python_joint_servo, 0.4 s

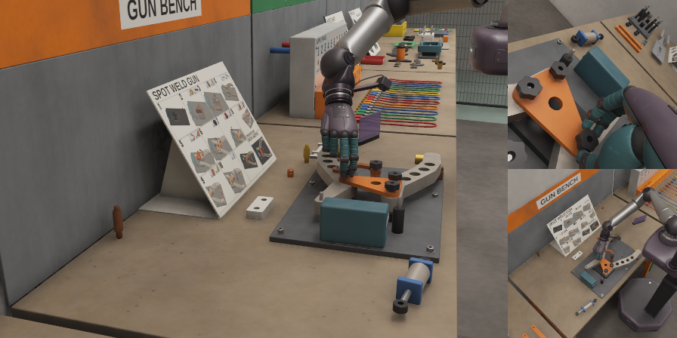R joints 31 100 67 103 -73 37 -50, 388 260 91, -2 7 -100, -27 96 7, 23, tips 14 26 124, 24 65 125, 6 63 126, -10 43 56, -22 42 51. Torso joints 905. Base. Camera 191 1428 487, 31 -90 -32, -95 -32 -1
arm.servo_j([0.546, 1.742, 1.167, 1.789, -1.278, 0.654, -0.870])
arm.gripper.move(0.023)
arm.move_thumb(0.014, 0.026, 0.124)
arm.move_index(0.024, 0.065, 0.125)
arm.move_middle(0.006, 0.063, 0.126)
arm.move_ring(-0.010, 0.043, 0.056)
arm.move_little(-0.022, 0.042, 0.051)
torso.move(0.905)
base.move(0.000, 0.000, 0.000)

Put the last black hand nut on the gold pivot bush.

arm.servo_j([0.513, 1.696, 1.156, 1.802, -1.308, 0.655, -0.796])
arm.gripper.move(0.077)
arm.move_thumb(0.015, -0.001, 0.124)
arm.move_index(0.024, 0.092, 0.125)
arm.move_middle(0.006, 0.094, 0.125)
arm.move_ring(-0.010, 0.041, 0.062)
arm.move_little(-0.021, 0.040, 0.055)
